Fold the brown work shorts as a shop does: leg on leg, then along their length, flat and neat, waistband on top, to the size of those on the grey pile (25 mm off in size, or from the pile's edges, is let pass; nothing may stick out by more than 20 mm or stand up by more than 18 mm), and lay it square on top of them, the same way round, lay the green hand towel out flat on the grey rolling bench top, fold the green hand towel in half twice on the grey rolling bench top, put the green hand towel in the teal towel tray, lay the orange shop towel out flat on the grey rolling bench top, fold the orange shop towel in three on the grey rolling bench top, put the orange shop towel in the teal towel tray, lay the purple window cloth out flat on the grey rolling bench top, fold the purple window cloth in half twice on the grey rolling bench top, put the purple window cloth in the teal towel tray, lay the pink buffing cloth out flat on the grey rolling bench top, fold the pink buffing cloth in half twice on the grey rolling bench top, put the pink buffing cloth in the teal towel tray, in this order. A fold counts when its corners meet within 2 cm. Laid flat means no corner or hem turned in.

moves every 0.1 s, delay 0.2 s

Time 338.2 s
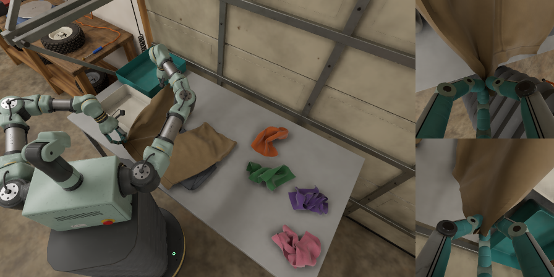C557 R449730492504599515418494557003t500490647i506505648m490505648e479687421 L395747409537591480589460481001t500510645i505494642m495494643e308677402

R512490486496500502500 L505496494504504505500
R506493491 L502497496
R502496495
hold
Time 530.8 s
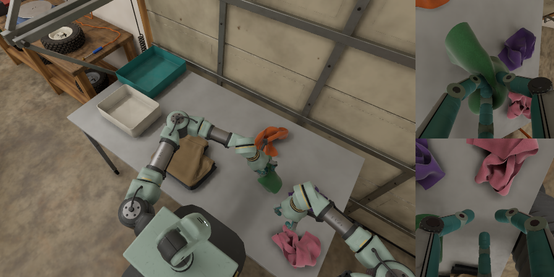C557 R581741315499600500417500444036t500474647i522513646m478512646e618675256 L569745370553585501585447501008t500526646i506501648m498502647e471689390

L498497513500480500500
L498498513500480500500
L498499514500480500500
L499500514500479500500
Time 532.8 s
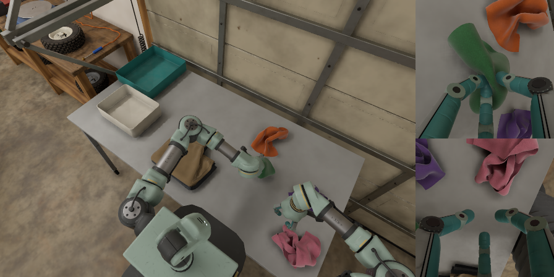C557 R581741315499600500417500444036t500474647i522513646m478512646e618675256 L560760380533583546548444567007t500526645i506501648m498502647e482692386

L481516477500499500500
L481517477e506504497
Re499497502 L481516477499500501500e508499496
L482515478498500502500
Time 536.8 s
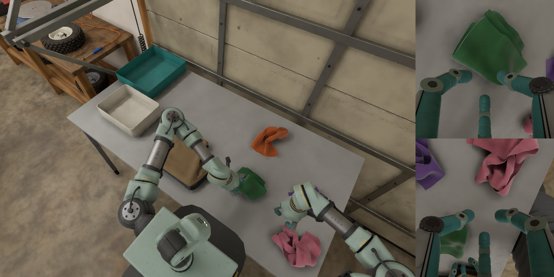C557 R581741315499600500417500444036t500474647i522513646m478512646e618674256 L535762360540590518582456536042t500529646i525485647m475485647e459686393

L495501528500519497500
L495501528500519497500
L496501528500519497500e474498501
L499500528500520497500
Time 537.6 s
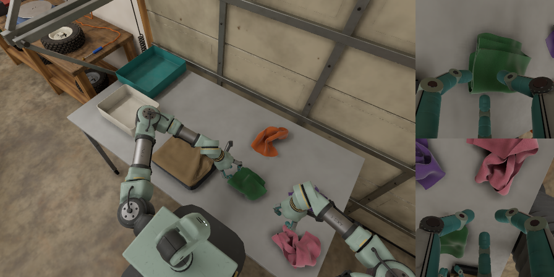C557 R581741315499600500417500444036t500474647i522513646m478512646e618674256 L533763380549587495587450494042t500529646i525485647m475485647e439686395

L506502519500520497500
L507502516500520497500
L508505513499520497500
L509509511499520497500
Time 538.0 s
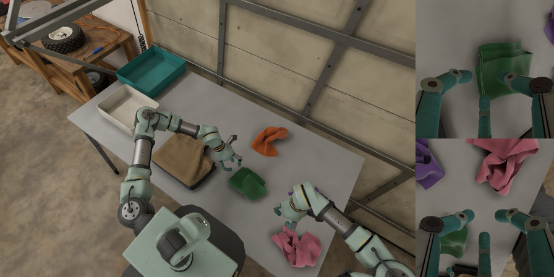C557 R581741315499600500417500444036t500474647i522513646m478512646e618674256 L535764388550585483581448474042t500529646i525485647m475485647e439691395

L509513511499519497500
L508515510499517497500
L507513509499515498500
L505510506499512498500
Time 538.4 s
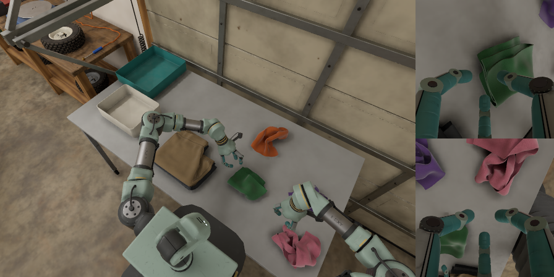C557 R581741315499600500417500444036t500474647i522513646m478512646e618674256 L538768392547583471572445458042t500529646i525485647m475485647e444696395

L503506503500508499500
L501502501
hold
hold
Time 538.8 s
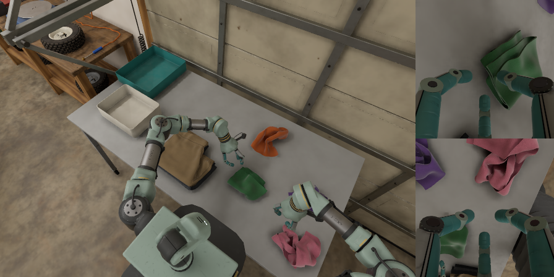C557 R581741315499600500417500444036t500474647i522513646m478512646e618674256 L540772395544582462563442447042t500529646i525485647m475485647e450702395

hold
R497502506499499500500t500502499i499500500m502500500 L496495500500498501500
R495505514t500506498i495497498m506497498 L492490502501495502500
R490507524499498499500t500502500i499500500m501500500 L485483506501491504500
R486508532499499499500t500504499i496498499m504498499 L480478510501488505500
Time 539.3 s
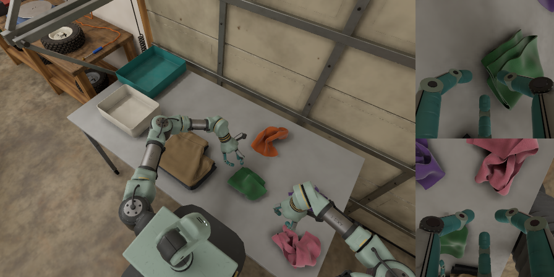C557 R581741316499600500417499444034t500475646i522513646m478512646e617674258 L539772395543582463564443448042t500529646i525485647m475485647e449701395

R481509540498498499500t500499501i500500501m499500501 L476473512501485507500
R479511545498498500500t500502500i498499500m502499500 L475471512501483508500
R478512547498497500500t500499501i501500501m499501501 L474470511501483508500
R479513546 L473470510500483508500
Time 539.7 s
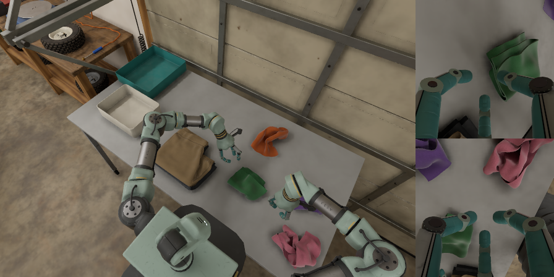C557 R577744327500600498418499442027t500479646i519511645m481511646e614674270 L534765398543585470573447456042t500529646i525485647m475485647e443695395

R477515544499498500500 L473471509500483507500e481473495
R476516544499498500500t500499500 L473472508499483507500
R476515544498498499500 L472475506498484505500
R477511545 L471476504496485503500
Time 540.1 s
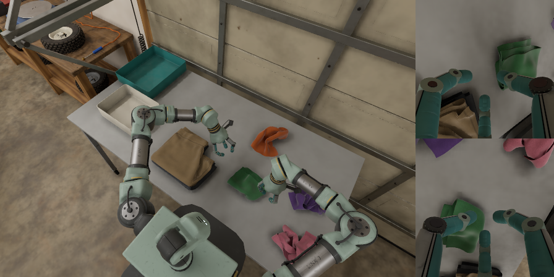C557 R567750346500600495420497440029t500478647i520511646m481511647e603679293 L523754403540589481587456476042t500529646i525485647m475485647e432682393

R478510545499499499500 L469479502496485502500
R477510545499499500500 L469479501496486502500
R478510546499499500500 L468479498496486502500
R478512545499499500500 L468478497495485502500
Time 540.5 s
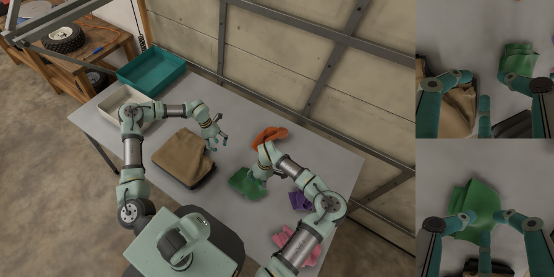C557 R559755363501600492421496438029t500477647i520511646m481511647e590683309 L512746405540590484591459496042t500529646i525485647m475485647e421678390

R478516541498499500500 L468479496495483502500
R478520535498499499500 L470481497495483502500
R481525525 L474485498495484502500
R486529515 L480489499495486502500
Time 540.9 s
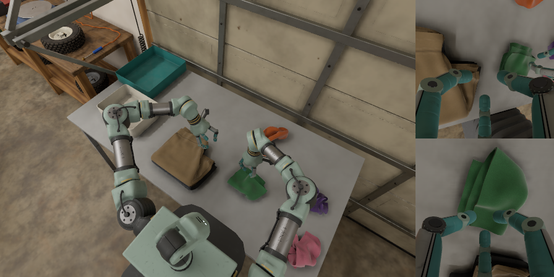C557 R550761379501599488422493438029t500477647i520511646m481511647e572689322 L500739405541590487591461516042t500529646i525485647m475485647e409677386

R491527507 L487492500496489502500
R495522502 L493495499497493502500
R498513500 L497497499
R500505499500500500500
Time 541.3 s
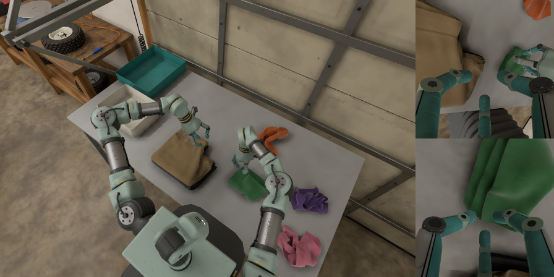C557 R545770385502599487422493437029t500477647i520511646m481511647e564696326 L493735405541590489587464532042t500529646i525485647m475485647e404677384

L499498499
hold
hold
hold
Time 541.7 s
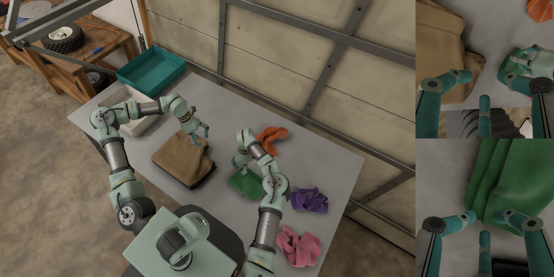C557 R545773386502599487422493437029t500477647i520511646m481511647e563698326 L492735405541591489587465535042t500529646i525485647m475485647e403676384

hold
R501498497 L502499498
R501498496 L502498497
L502498497
hold
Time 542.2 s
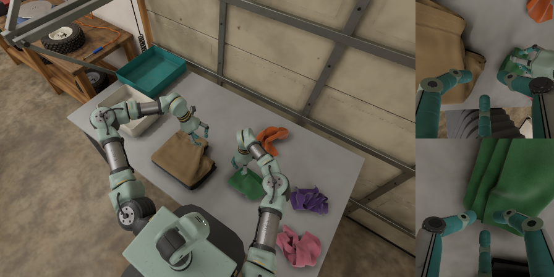C557 R545773385502599487422493437029t500477647i520511646m481511647e563698326 L492735405541591489587465535042t500529646i525485647m475485647e404676384

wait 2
R500500497
R500502497
R500504496
R500506496501499500500
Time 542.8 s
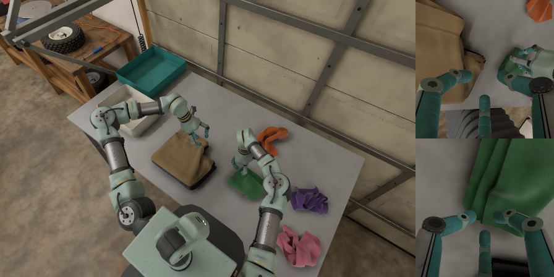C557 R545773385502599488422493437029t500477647i520511646m481511647e564698326 L493735405541591489587465535042t500529646i525485647m475485647e404676384

R501505496
R501504497
hold
hold
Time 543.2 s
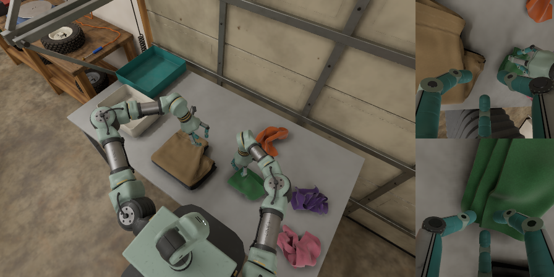C557 R545776384502599488423494437029t500477647i520511646m481511647e565700326 L493735405541591489587465535042t500529646i525485647m475485647e404676384

hold
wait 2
Rt500505500i496498500m504497500
hold
Rt500505500i496498500m504497500
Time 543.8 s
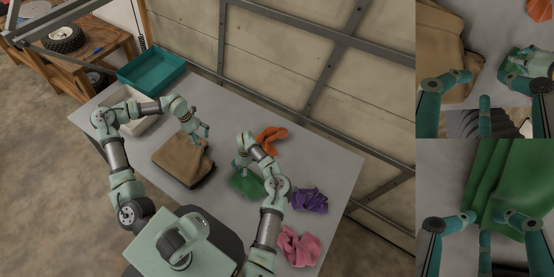C557 R545776384502599488423494437028t500478647i519511646m481511647e565700326 L493735405541591489587465535042t500529646i525485647m475485647e404676384

Rt500505500i496498500m505497500
Rt500505500i496498500m505498500
Rt500505500i496498500m505497500
Rt500505500i496498500m505497500
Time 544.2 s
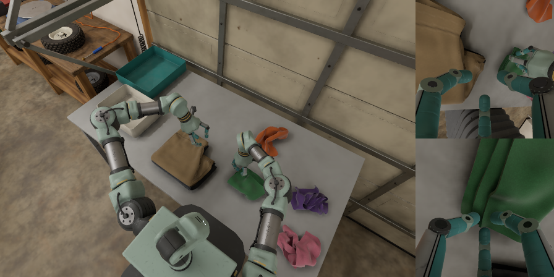C557 R545776384502599488423494437016t500485647i514508647m486508647e565700326 L493735405541591489587465535042t500529646i525485647m475485647e404676384

Rt500505500i496498500m505497500
Rt500505500i496497500m505497500
Rt500506500i495497500m506497500
Rt500506499i495497499m506496499
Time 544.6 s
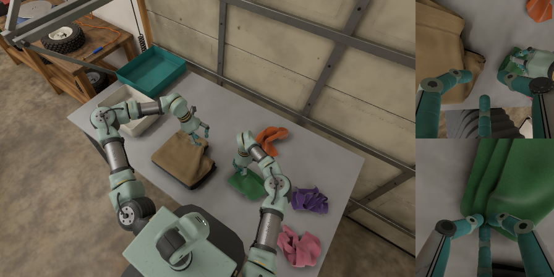C557 R545776384502599488423494437006t500490647i511506647m491505648e565700326 L493735405541591489587465535042t500529646i525485647m475485647e404676384

Rt500508499i494497499m508496498
Rt500504498i493496499m504498498
hold
Rt500507497i495497497m507495496
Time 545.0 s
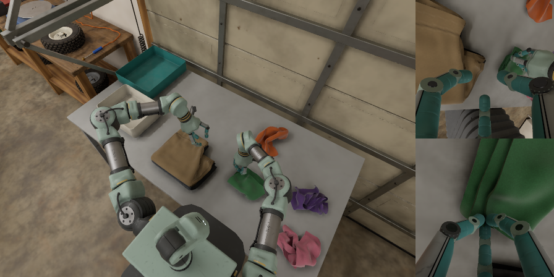C557 R545776384502599488423494437003t500491649i509505649m492506650e565700326 L493735405541591489587465535042t500529646i525485647m475485647e404676384

Rt500511495i492495494m512492493
Rt500514494i488493492m516490491
Rt500514493i486492491m517489490
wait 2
R500497497
R500495496
R501492495
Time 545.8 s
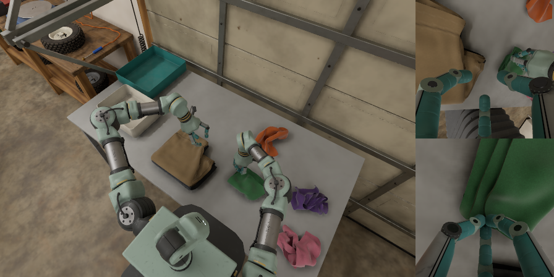C557 R545776384502599488423494437001t500493648i507505648m492506649e565700326 L493735405541591489587465535042t500529646i525485647m475485647e404676384

R501489494500501500500
R501486493
R500484493
R501485493
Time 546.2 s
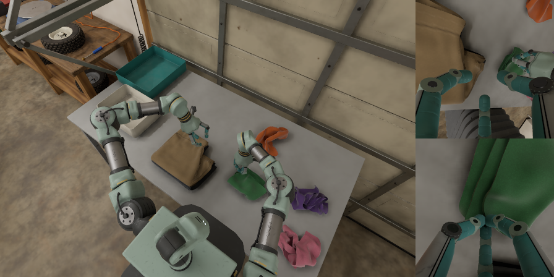C557 R545773383502599488422494437001t500493648i507504647m492506649e567697325 L493735405541591489587465535042t500529646i525485647m475485647e404676384

R500486493
R500489493
R500491495
hold
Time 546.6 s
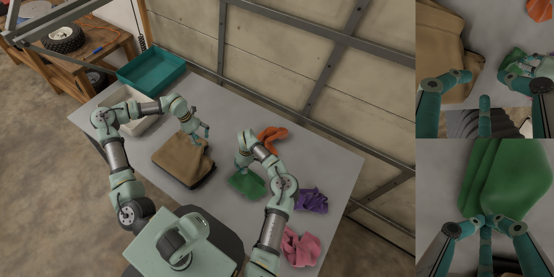C557 R545769381502599488422494437001t500493648i507504647m492506649e569694324 L493735405541591489587465535042t500529646i525485647m475485647e404676384

hold
hold
R501494494501499500500
R502489490503499500500
R505483486506497500500
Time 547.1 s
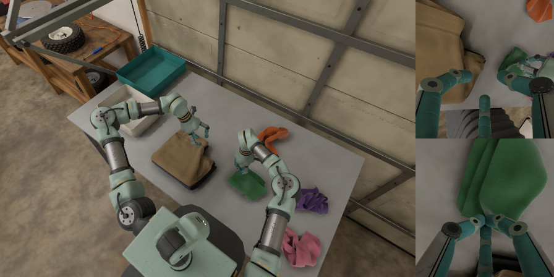C557 R545767381502599488422494437001t500493648i507504647m492506649e570692323 L493735405541591489587465535042t500529646i525485647m475485647e404676384

R506479483507496500500
R509474482509495501500
R510470482510494501500
R512466484510494501500
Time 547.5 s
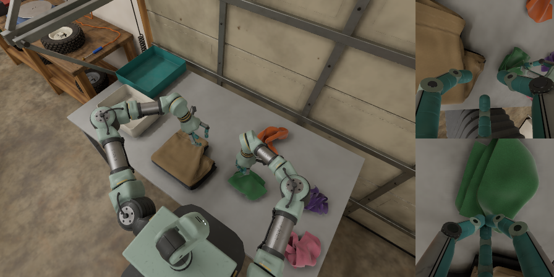C557 R547762376502600495425498434001t500493648i507504647m492506649e580687317 L493735405541591489587465535042t500529646i525485647m475485647e404676384

R510464486510493500500
R510463488511493499500
R509464489511493498500
R509463489511493497500
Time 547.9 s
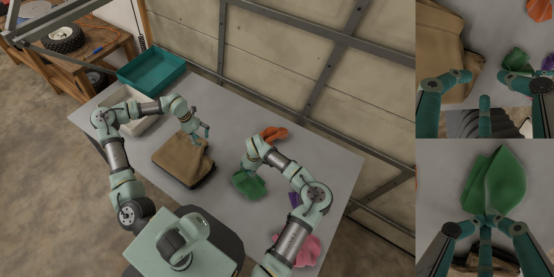C557 R551750372501600509431507428001t500493648i507504647m492506649e590678307 L493735405541591489587465535042t500529646i525485647m475485647e404676384

R508462491512492497500
R508460491512492497500
R507460492512492497500
R506461492511492496500
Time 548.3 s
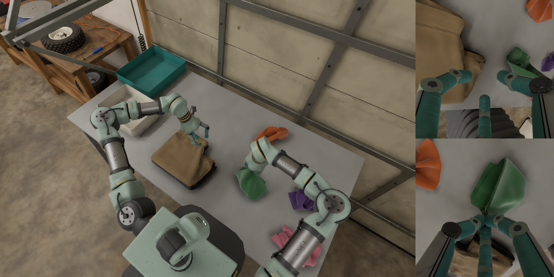C557 R554736369503597523438520424001t500493648i507504647m492506649e596671298 L493735405541591489587465535042t500529646i525485647m475485647e404676384

R505462492511492496500
R505462492512493496500
R506462493512493496500
R506463493511493495500
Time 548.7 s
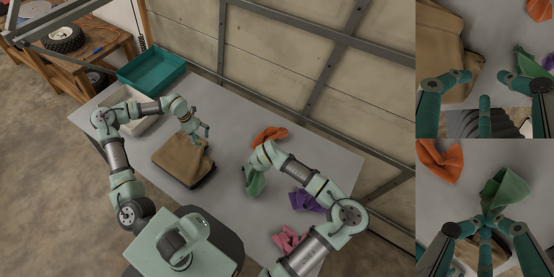C557 R556722367504593538447534422001t500493648i507504647m492506649e600664290 L493735405541591489587465535042t500529646i525485647m475485647e404676384

R505463494511492494500
R505463494511493494500
R504462495511493494500
R505463496511493494500
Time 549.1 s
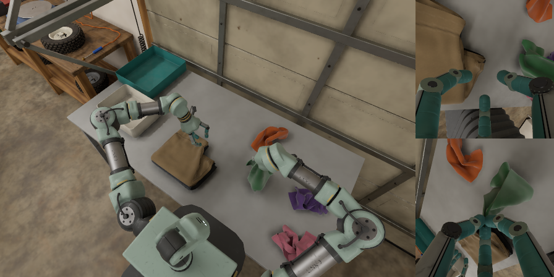C557 R559709366506586551457549424001t500493648i507504647m492506649e602659282 L493735405541591489587465535042t500529646i525485647m475485647e404676384

R505464497511493494500
R505465497510493494500
R505468497509494495500
R505473498507495496500
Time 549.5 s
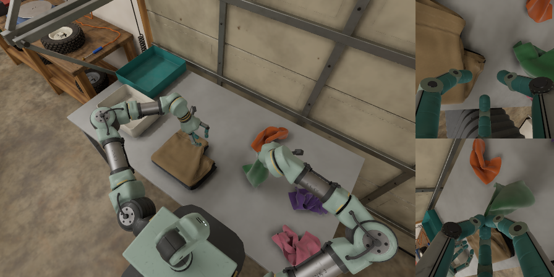C557 R560696365507577563467562428001t500493648i507504647m492506649e603655275 L493735405541591489587465535042t500529646i525485647m475485647e404676384

R504481499506497497500
R502489500
R501495499502499499500
hold
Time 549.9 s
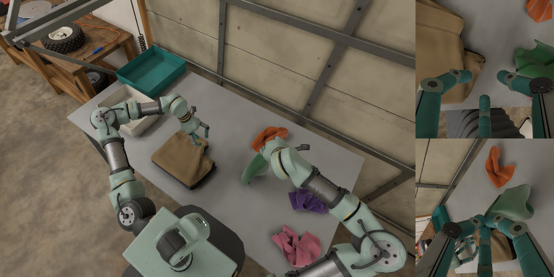C557 R562687365507571570475569432001t500493648i506504647m492505649e604653272 L493735405541591489587465535042t500529646i525485647m475485647e404676384

hold
hold
hold
hold
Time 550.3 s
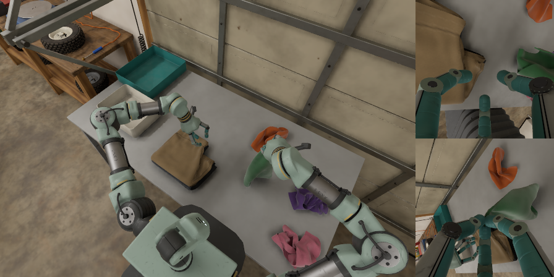C557 R562686366507570571476570433001t500493648i506504647m492505649e604653272 L493735405541591489587465535042t500529646i525485647m475485647e404676384

hold
hold
hold
hold
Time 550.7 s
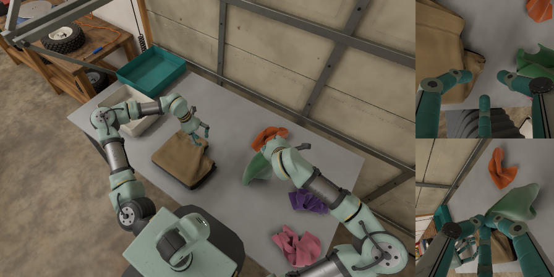C557 R562686366507570571475570433001t500493648i506504647m492505649e604653272 L493735405541591489587465535042t500529646i525485647m475485647e404676384

hold
hold
hold
hold
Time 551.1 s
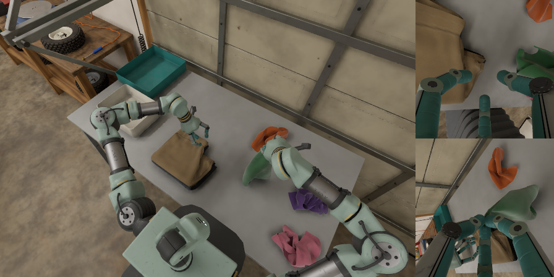C557 R562686366507570571475570433001t500493648i506504647m492505649e604653272 L493735405541591489587465535042t500529646i525485647m475485647e404676384

R501497498501498500500
R502494497502496500500e503501496
R503490497503493500500
R503486497504491500500
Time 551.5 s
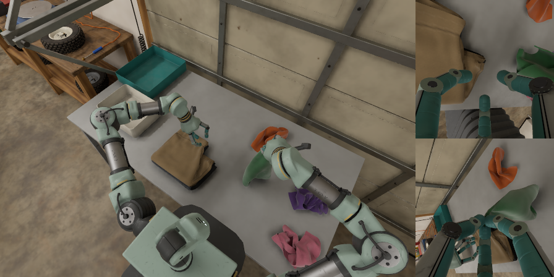C557 R562686366506570571476570433001t500493648i506504647m492505649e604654271 L493735405541591489587465535042t500529646i525485647m475485647e404676384

R503484497505489500500
R504483497505487501500
R505483497505486501500
R505483497506486501500
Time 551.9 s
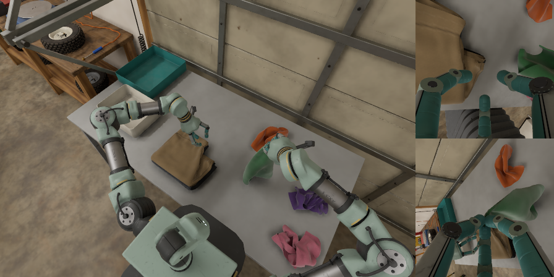C557 R563681365497567575484573434001t500493648i506505647m491505649e608656267 L493735405541591489587465535042t500529646i525485647m475485647e404676384

R504485496506486500500
R503488495506486500500
R504490496505486501500
R504492497505486501500
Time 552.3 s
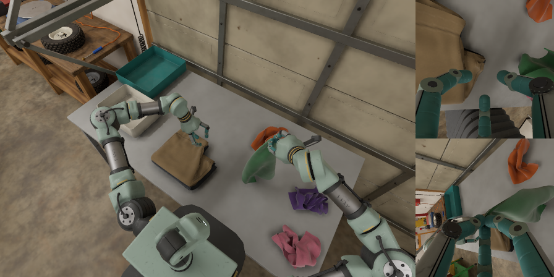C557 R564676365483562577495578437001t500493648i506505647m491505649e611661263 L493735405541591489587465535042t500529646i525485647m475485647e404676384

R504493498504486501500
R503494498503486501500
R503495497502486501500
R503494497501485501500
